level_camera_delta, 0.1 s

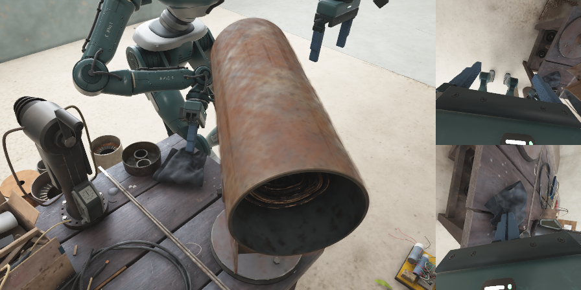R -67 619 699, -13 62 -77, -10 -78 -61, 2. L 277 354 775, 0 100 0, -73 0 -69, 110. Camera 668, 1 66 76, 100 -2 0

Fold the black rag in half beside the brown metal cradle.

R499490498503500500498
